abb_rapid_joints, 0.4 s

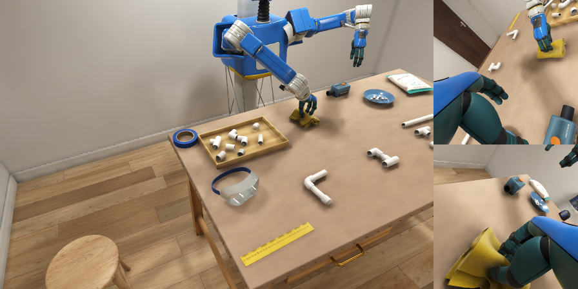R joints 111 47 -126 86 -7 44 92, 572 -65 795, 0 0 -100, -10 99 0, 13, tips 16 27 124, 22 55 125, 4 56 126. L joints 48 91 -21 120 100 -72 13, 491 262 964, -1 0 -100, -84 54 0, 75, tips 15 -2 124, 21 -92 125, 4 -92 125. Torso joints 422. Base. Camera 1460 -918 1571, -71 31 -63, 42 90 -4
T_ROB_R: MoveAbsJ [111.2,47.2,-125.9,85.7,-7.2,44.5,92.0], vmax, fine, tool0;
T_ROB_R: g_MoveTo 13.0;
T_ROB_R: Set_thumb [15.8,27.2,124.2];
T_ROB_R: Set_index [21.5,54.7,125.1];
T_ROB_R: Set_middle [4.0,55.6,125.7];
T_ROB_L: MoveAbsJ [47.9,90.8,-21.1,119.7,99.8,-71.7,13.2], vmax, fine, tool0;
T_ROB_L: g_MoveTo 74.9;
T_ROB_L: Set_thumb [15.0,-2.0,124.1];
T_ROB_L: Set_index [20.7,-91.6,124.9];
T_ROB_L: Set_middle [4.4,-92.2,125.0];
Set_torso [422.3];
Set_base [0.0,0.0,0.0];

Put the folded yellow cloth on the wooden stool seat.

T_ROB_R: MoveAbsJ [120.7,51.1,-127.6,89.4,-6.5,46.3,100.1], vmax, fine, tool0;
T_ROB_R: g_MoveTo 0.0;
T_ROB_R: Set_thumb [15.8,41.2,121.2];
T_ROB_R: Set_index [20.5,44.5,122.2];
T_ROB_R: Set_middle [4.0,48.6,123.7];
T_ROB_L: MoveAbsJ [48.0,90.8,-21.1,119.7,99.8,-71.8,13.3], vmax, fine, tool0;
T_ROB_L: g_MoveTo 75.1;
T_ROB_L: Set_thumb [14.6,-1.4,124.2];
T_ROB_L: Set_index [20.6,-91.8,124.9];
T_ROB_L: Set_middle [4.4,-92.3,125.0];
Set_base [0.1,0.1,0.0];
